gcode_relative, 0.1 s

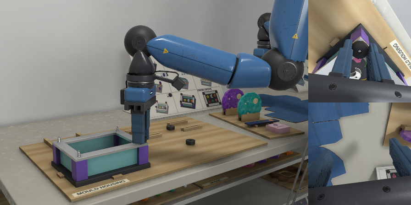R 485 -272 141, 0 0 -100, 0 100 0, 94. L 321 476 88, 0 0 -100, -58 82 0, 26. Base. Camera -318 960 345, 76 -62 -21, -63 -77 1

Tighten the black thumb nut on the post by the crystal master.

T2 G91 G1 X0.0 Y0.0 Z0.0 A0.0 B0.0 C-12.0 S0.3
